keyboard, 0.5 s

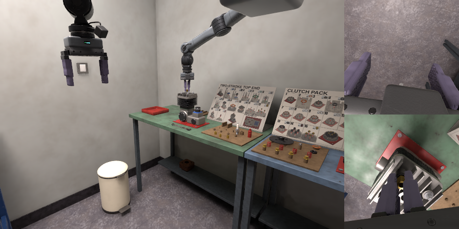R 108 170 1354, 0 100 0, 100 0 0, 12. L -258 41 578, 0 100 0, 70 0 71, 94. Base. Camera 403, 0 25 97, 100 1 0

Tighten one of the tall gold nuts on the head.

R> e63 x12
